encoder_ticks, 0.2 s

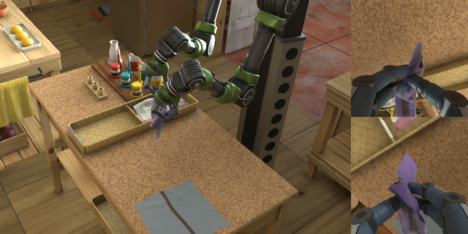R joints -45 31 93 -29 -94 -133, 532 167 239, 2 11 -99, -98 17 0, 0, tips 0 -6 141, 12 5 143, -12 6 144. L joints 23 19 112 34 -97 165, 559 320 246, 1 -26 -97, 97 -22 6, 0, tips 0 4 142, 12 -7 144, -12 -7 145. Torso joints 661. Base. Camera 986 1447 1183, -31 -73 -61, -93 36 3
1536,2400,3110,1721,981,540,0,0,-6,141,12,5,143,-12,6,144,2307,2265,3327,2434,944,3920,0,0,4,142,12,-7,144,-12,-7,145,661,0,0,2048

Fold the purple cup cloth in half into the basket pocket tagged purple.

1511,2456,3045,1653,922,498,0,0,5,136,12,-4,139,-12,-3,139,2339,2266,3268,2514,954,3945,0,0,-7,136,12,4,139,-12,4,139,661,0,0,2048
